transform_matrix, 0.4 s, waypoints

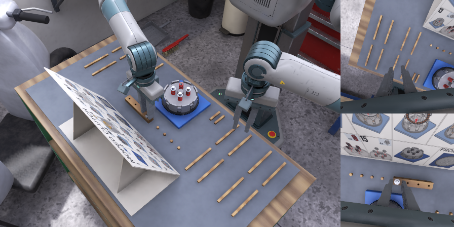R 617 2 55, 0 -1 -100, -1 -100 1, 26. L 488 288 160, 0 0 -100, 50 -87 0, 24. Camera 976 531 909, -39 -45 -81, -75 66 -1
right matrix: 1.000 -0.009 0.000 0.617 -0.009 -1.000 -0.005 0.002 0.000 0.005 -1.000 0.055; gripper: 0.026
left matrix: 0.866 0.500 0.000 0.488 0.500 -0.866 0.001 0.288 0.001 -0.001 -1.000 0.160; gripper: 0.024

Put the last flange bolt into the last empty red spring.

right matrix: 1.000 -0.009 0.005 0.617 -0.009 -1.000 0.000 0.001 0.005 -0.001 -1.000 0.046; gripper: 0.007
